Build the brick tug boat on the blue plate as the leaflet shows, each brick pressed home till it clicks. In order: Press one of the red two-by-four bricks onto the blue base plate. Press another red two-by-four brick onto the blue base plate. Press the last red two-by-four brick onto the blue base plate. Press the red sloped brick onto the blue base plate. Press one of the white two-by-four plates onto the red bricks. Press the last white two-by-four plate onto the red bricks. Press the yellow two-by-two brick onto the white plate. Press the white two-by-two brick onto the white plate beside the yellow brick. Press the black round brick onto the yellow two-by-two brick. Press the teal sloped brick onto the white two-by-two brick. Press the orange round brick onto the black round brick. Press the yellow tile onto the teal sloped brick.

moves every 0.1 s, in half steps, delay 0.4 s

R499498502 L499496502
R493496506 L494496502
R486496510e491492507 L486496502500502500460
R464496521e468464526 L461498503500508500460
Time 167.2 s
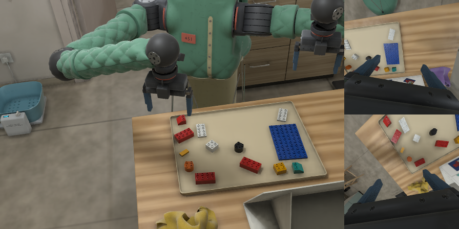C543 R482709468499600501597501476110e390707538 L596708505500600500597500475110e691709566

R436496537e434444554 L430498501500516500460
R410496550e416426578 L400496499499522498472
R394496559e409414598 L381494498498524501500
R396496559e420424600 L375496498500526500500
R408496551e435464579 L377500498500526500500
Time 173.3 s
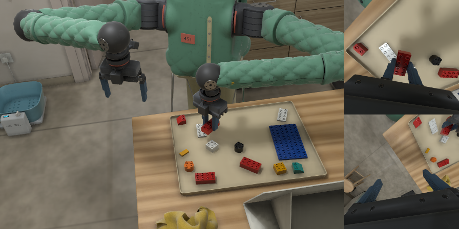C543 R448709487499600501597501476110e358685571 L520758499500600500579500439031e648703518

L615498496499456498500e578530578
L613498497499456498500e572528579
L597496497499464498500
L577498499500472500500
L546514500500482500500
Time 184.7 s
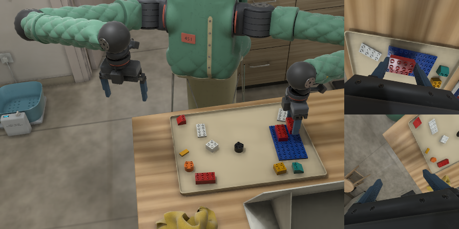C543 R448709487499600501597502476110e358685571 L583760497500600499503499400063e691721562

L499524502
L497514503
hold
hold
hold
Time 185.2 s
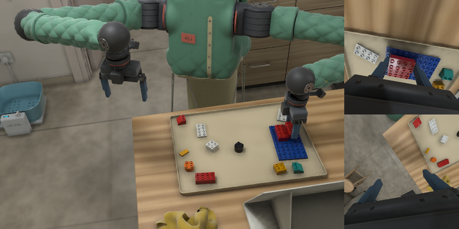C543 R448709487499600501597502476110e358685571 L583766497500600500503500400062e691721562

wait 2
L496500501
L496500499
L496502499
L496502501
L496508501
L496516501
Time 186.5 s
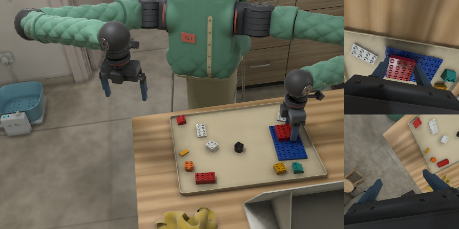C543 R448709487499600501597502476110e358685571 L582768497500600499503499400062e691721561

L496502501
L497500503
hold
hold
hold
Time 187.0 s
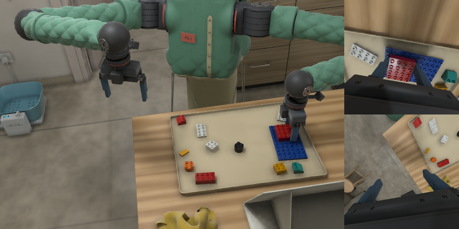C543 R448709487499600502597502476110e359685571 L582768497500600500503500400062e691722562

L499496502
hold
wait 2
L499496502500500500514
L499496502500500500511
hold
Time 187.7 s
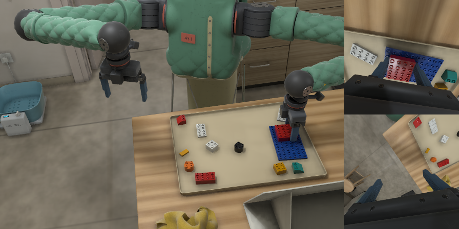C543 R448709487499600501597502476110e358685571 L582768497500600500503500400062e691722562

hold
L499496502
L499488502
R499498502 L498478501
L498462501
L496450501
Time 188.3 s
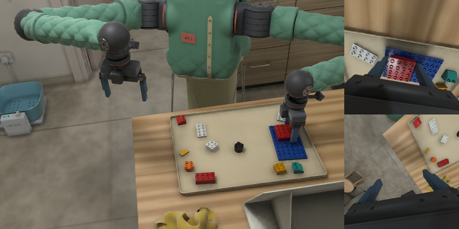C543 R448709487499600501597502476110e358685571 L582768497500600500503500400073e691722562

L479460491500510500500
L459478480500524500500
L429492464499540498500
L406498448499554498500e428472400
L392500441500562500500
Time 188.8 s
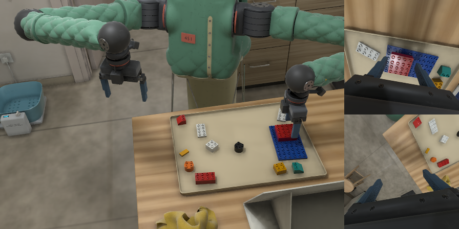C543 R448709487499600501597502476110e358685571 L582759496500600500503500400073e689720559

L387496438500566500500
L389496440498566501500
L389496440498566501500
L391496439498564501500e397490415
L387496440498566501500e390488419
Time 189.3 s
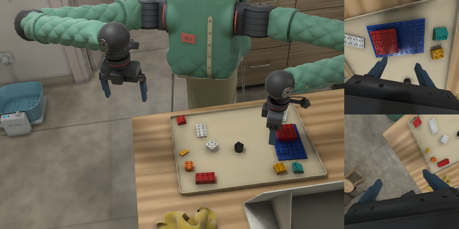C543 R448709487499600502597502476110e358685571 L562759485500600500463500407073e675714540

L387496440498566501500e387500424
L387498438499566502500e382502429
L397496444499560502500
L409496451498554501500
L437502468498538501500
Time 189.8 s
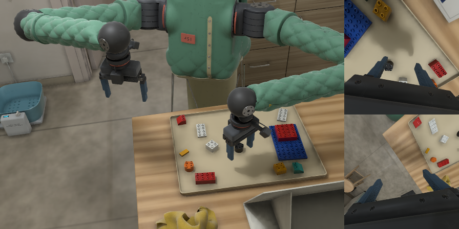C543 R448709487499600502597502476110e358685571 L533758468501600500416500446073e649710516

L466510483498520501500
L490516493
L500522500
L502518501500500500500
hold
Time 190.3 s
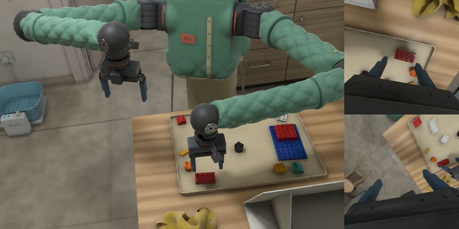C543 R448709487499600501597501476110e359684571 L507759454500600500400500495073e623710503

hold
hold
hold
hold
hold
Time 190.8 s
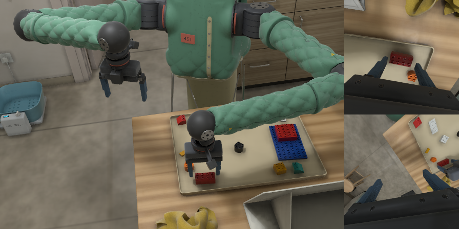C543 R448709487499600501597502476110e358685571 L506763452500600500400500498073e622713502

L502496501
hold
hold
L501498504
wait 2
L498500501
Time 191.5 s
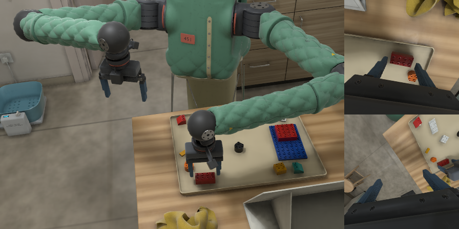C543 R448709487499600501597501476110e358685571 L506763452500600500400500498073e622713502

L498506501
L501516502
L501524502e490514494
L500522500e490512494
L498512501
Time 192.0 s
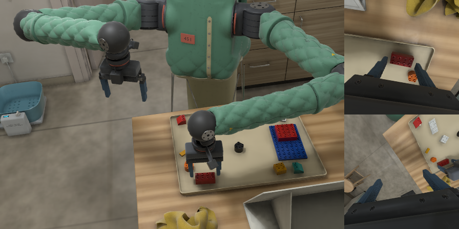C543 R448709487499600501597501476110e358685571 L506764452500600500400500498073e622713502

hold
hold
L501498502500500500487
hold
hold
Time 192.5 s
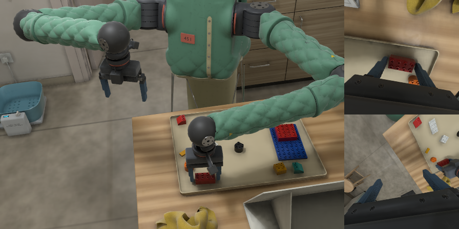C543 R448709487499600501597502476110e358684571 L506769452500600500400500498073e622715501

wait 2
L499496504498500501496
hold
L501496502500500500500
hold
L501496502500500500507
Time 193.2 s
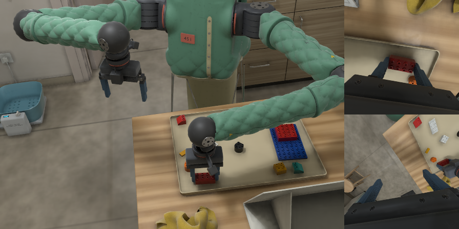C543 R448709487499600501597501476110e358684571 L506770452500600500400500498063e622715501

L501488502
L501476504
L515458510
L534442517
L561450526e548486524
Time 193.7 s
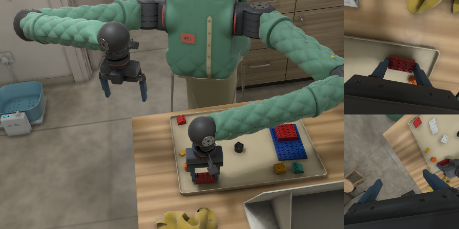C543 R448709487499600501597501476110e358684571 L506769452500600500400500498063e623715502

L586474538e570496534
L602488546e585506544
L609494548502498499500
L612498549
L612498549
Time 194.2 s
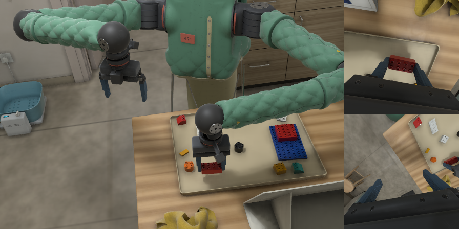C543 R448709487499600501597501476110e358684571 L514759456500600499400500498063e630711505

L612498549e588514569
L614498549e585516574
L612496549e583518578
L610496550500498500500e577520582
L596496546e565520575
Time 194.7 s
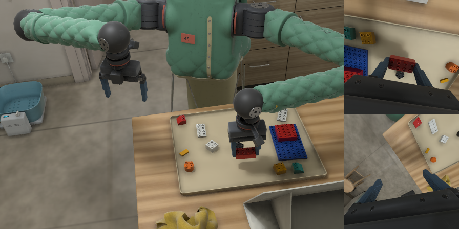C543 R448709487499600501597502476110e358685571 L543758468500600499400500497063e657714522

L579498538e546516560
L550498523e527512536
L524498512e508504512
L508504506
L499508504
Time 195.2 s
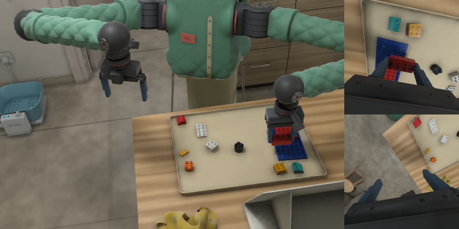C543 R448709487499600501597502476110e358685571 L575758482499600499400499497063e683719549

L499508502
hold
hold
hold
hold
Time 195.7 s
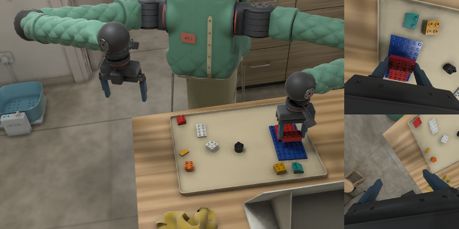C543 R448709487499600502597501476110e358685571 L580760484500600500400500497063e685720552

hold
hold
L496496501
L494496502
hold
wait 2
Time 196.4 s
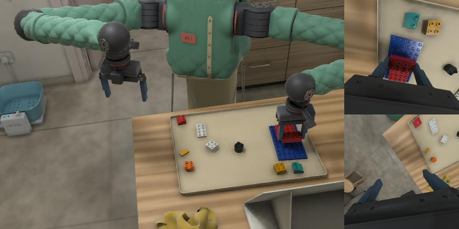C543 R448709487499600501597502476110e358685571 L580760484500600500400500497063e685720553

L499502502500500500490
L497508505
L497520505
L497528505
L497524503500502500500
L497512503
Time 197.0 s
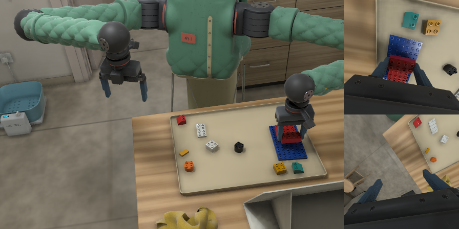C543 R448709487499600501597502476110e358685571 L580761484500600500400500497062e685720552

L499504502
hold
hold
hold
hold
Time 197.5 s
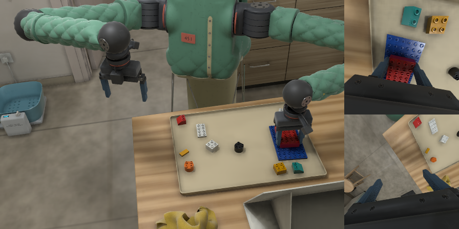C543 R448709487499600501597502476110e358685571 L579767485500600500400500497062e685722552

hold
L501500502
hold
L499500504
L500502506
hold
L499510504
L499514502
L499522502
L499526502
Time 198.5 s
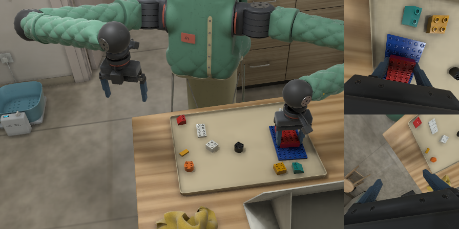C543 R448709487499600501597502476110e358685571 L580767485500600500400500497062e685722552

L499522502
hold
L499512502
L499502502
L499500504
hold
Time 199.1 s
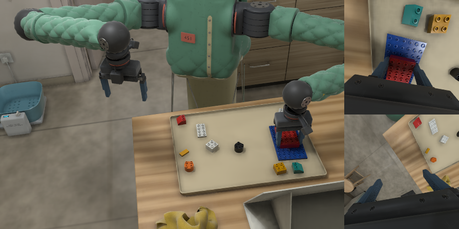C543 R448709487499600501597501476110e359685571 L579768485500600500400500497062e685722552

hold
hold
L499496502
hold
hold
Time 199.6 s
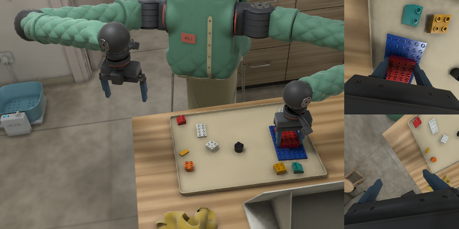C543 R448709487499600502597502476110e358685571 L579768485500600500400500497062e685722552

hold
L499496504500500500514
L499496502500500500511
L499496502
hold
L499496502
L499488502
L499478502
L499462502
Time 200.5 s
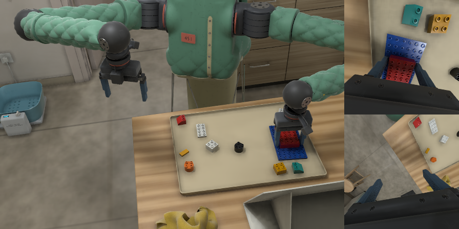C543 R448709487499600501597502476110e358685571 L580768485500600500400500497073e685722553

L497448503500498500500
L482456509500490500500
L463478517500480500468
L432492525499466498500
L405496537499450498500e450482435
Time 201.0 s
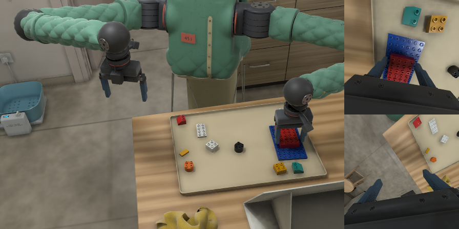C543 R448709487499600501597502476110e358685571 L580764485500600500400500497073e685722552

L388496544500440500500e438474426
L386496547501438502500
L387496549500438500500
L385498549500438500500e415478420
L385498549501436502500e408472424
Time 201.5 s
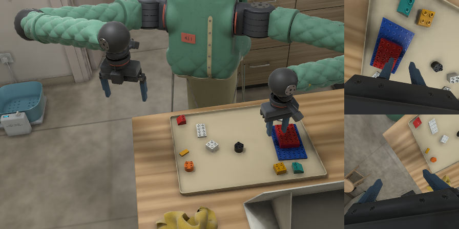C543 R448709487499600502597502476110e358685571 L562758491500600500406500466041e675716539

L382496552501436502500
L384496552500436500500
L385498549500436500500e389476432
L383498550501436502500e385470439
L387496549501438502500
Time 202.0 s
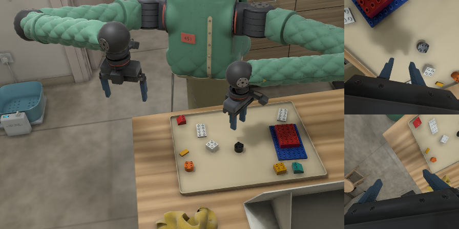C543 R448709487499600501597502476110e358685571 L531758504500600500442500419041e652709519

L400496543500444500500
L413496537500452500500
L441502525499468502500e431494478
L469512515499482502500e465504487
L490518507e485514492
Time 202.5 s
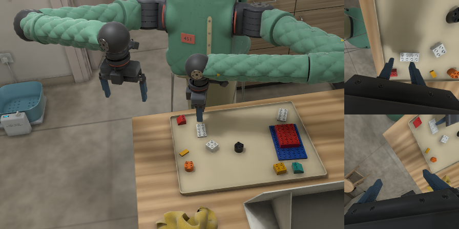C543 R448709487499600502597502476110e359685571 L502758515500600500491500400041e628702506

L499522502e494520493
L501516502e501514496
L501506502e499514496
L501498502500500500500e497512497
Le501508498
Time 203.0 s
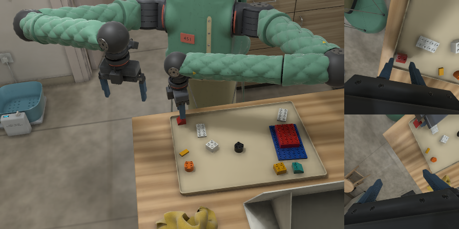C543 R448709487499600501597501476110e358684571 L487761521500600499518499402041e612699501

hold
hold
L501498502
hold
L502500501
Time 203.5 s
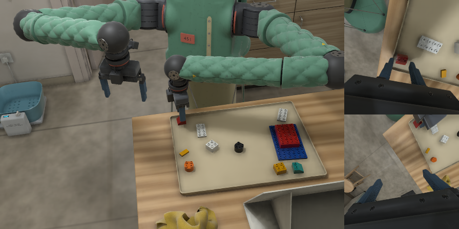C543 R448709487499600501597501476110e358685571 L487763521500600500518500402041e612700500

hold
L503498503
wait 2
L501500502
L501506502
L502514501
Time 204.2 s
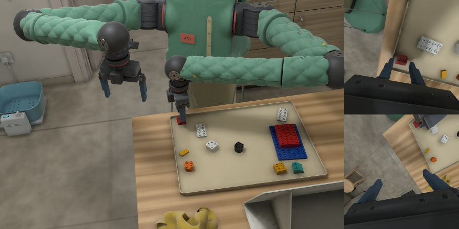C543 R448709487499600501597501476110e358685571 L488764521500600500518499402041e612700500

L502518501
L501514502
L501508502
hold
hold
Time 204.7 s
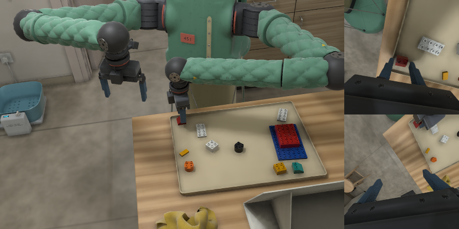C543 R448709487499600501597501476110e358685571 L488767521500600500518500402041e612702500

L501498502500502500497
hold
hold
hold
L501498502500500500497
hold
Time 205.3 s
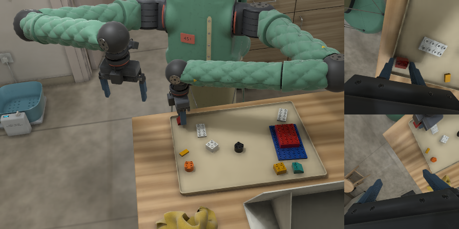C543 R448709487499600501597501476110e358685571 L488768521500600500517500401041e612703500

L501498502500500500497
hold
L502498501500500500497
hold
hold
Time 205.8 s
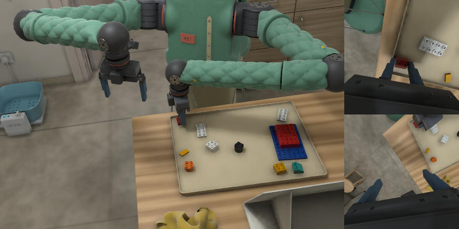C543 R448709487499600501597501476110e358685571 L488768521500600500517500401035e612703500

L501498502
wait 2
L502486501
L506472498500496500500
L523450492498488501500
L545436483500480500500e552476523
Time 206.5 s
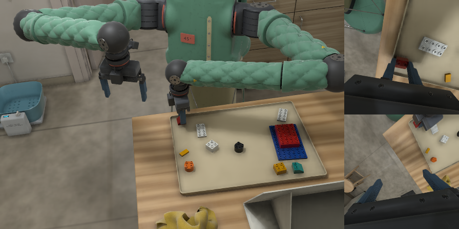C543 R448709487499600501597501476110e358685571 L488768521500600500517500401031e612703500

L576446466500468500500e583484535
L597472454500458500500e601504542
L609490446500452500500e609518548
L613496445500450500500e606522553
L615498444500448500500e604526558
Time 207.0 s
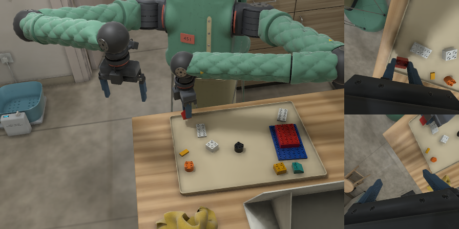C543 R448709487499600501597501476110e358685571 L495757518500600500528500404031e618698503

L613498445500450500500e592526559
L615498444499448498500e588528560
L610496448499448498500e579526559
L612498447499448498500e571524559
L614498447499448498500e564526559
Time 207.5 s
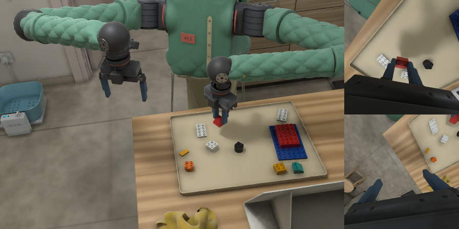C543 R448709487499600501597502476110e358685571 L529756500500600500572500431031e654702522

L612496447499450498500e558522556
L610496448499450498500
L597496454498454499500
L584498460498462501500
L553500475500476500500
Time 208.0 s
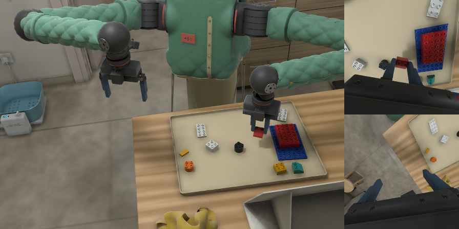C543 R448709487499600501597502476110e358685571 L560756485500600501596500473031e674709540

L526502489499488498500
L507510496
L498516501
L497510503
L499502504
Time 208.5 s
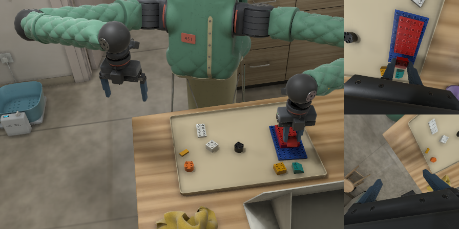C543 R448709487499600501597502476110e358685571 L579756476500600500600500502031e682714549

hold
L499496502
hold
hold
hold
